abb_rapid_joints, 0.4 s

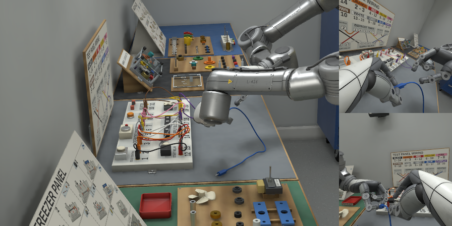R joints 53 24 -90 117 -23 -82 135, 527 137 170, 41 63 -66, 90 -20 38, 10, tips 15 32 135, 16 69 135, 7 47 80, -11 44 71. L joints 46 64 -55 95 135 -51 -11, 561 195 125, -53 -61 -60, -76 66 0, 0, tips 18 -40 122, 19 -61 124, 7 -48 69, -11 -46 61. Torso joints 802. Base. Camera 664 1783 734, 3 -94 -34, -100 -2 -5
T_ROB_R: MoveAbsJ [53.4,23.6,-89.6,117.4,-22.9,-81.9,134.7], vmax, fine, tool0;
T_ROB_R: g_MoveTo 10.5;
T_ROB_R: Set_thumb [15.4,31.6,134.6];
T_ROB_R: Set_index [16.3,69.2,134.9];
T_ROB_R: Set_middle [6.7,47.3,80.4];
T_ROB_R: Set_ring [-10.6,43.6,71.2];
T_ROB_L: MoveAbsJ [46.0,64.0,-55.2,95.3,135.0,-50.7,-11.0], vmax, fine, tool0;
T_ROB_L: g_MoveTo 0.0;
T_ROB_L: Set_thumb [17.9,-40.1,122.5];
T_ROB_L: Set_index [19.0,-61.0,123.5];
T_ROB_L: Set_middle [6.8,-48.2,69.1];
T_ROB_L: Set_ring [-11.3,-46.2,61.2];
Set_torso [802.1];
Set_base [0.0,0.0,0.0];

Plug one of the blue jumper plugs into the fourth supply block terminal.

T_ROB_R: MoveAbsJ [53.5,23.6,-89.6,117.4,-22.9,-81.8,134.7], vmax, fine, tool0;
T_ROB_R: g_MoveTo 10.8;
T_ROB_R: Set_thumb [15.4,31.4,134.8];
T_ROB_R: Set_index [15.9,69.9,134.9];
T_ROB_R: Set_middle [6.7,47.1,80.1];
T_ROB_R: Set_ring [-10.6,43.6,71.6];
T_ROB_L: MoveAbsJ [42.0,65.1,-53.5,98.9,139.1,-43.3,-7.4], vmax, fine, tool0;
T_ROB_L: Set_thumb [20.0,-57.8,114.4];
T_ROB_L: Set_index [22.3,-44.4,114.7];
T_ROB_L: Set_middle [6.8,-48.3,69.7];
T_ROB_L: Set_ring [-11.3,-46.0,61.6];
